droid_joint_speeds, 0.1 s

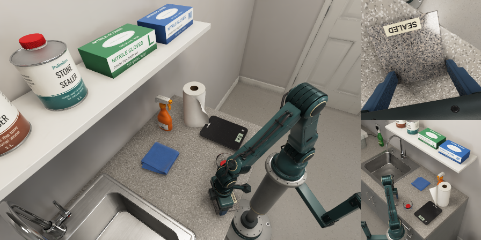R joints -13 22 123 1 36 13, 360 75 25, 0 -2 -100, 3 100 -2, 80. Camera 546 331 819, -13 -67 -73, -97 23 -4

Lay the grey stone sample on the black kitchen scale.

[0.01, -0.23, 0.22, 0.00, 0.01, -0.01, 0.00]
